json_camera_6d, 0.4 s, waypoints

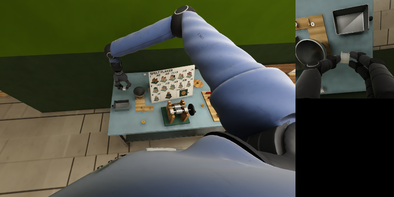R -210 -98 974, 3 54 84, -99 -9 9, 21, tips 0 -22 177, 15 22 178, -15 21 178. Base. Camera 896, 0 -54 -84
{"arm": {"position": [-0.210, -0.098, 0.974], "rotation": [-0.126, 0.838, -0.531, -0.992, -0.090, 0.094], "gripper": 0.021, "thumb": [0.000, -0.022, 0.177], "index": [0.015, 0.022, 0.178], "middle": [-0.015, 0.021, 0.178]}, "base": [0.000, 0.000, 0.000]}

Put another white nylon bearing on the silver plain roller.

{"arm": {"position": [-0.140, -0.066, 0.861], "rotation": [-0.016, 0.840, -0.543, -0.999, 0.002, 0.033], "gripper": 0.007, "thumb": [0.000, -0.015, 0.174], "index": [0.015, 0.016, 0.176], "middle": [-0.015, 0.015, 0.176]}, "base": [0.000, 0.000, 0.000]}
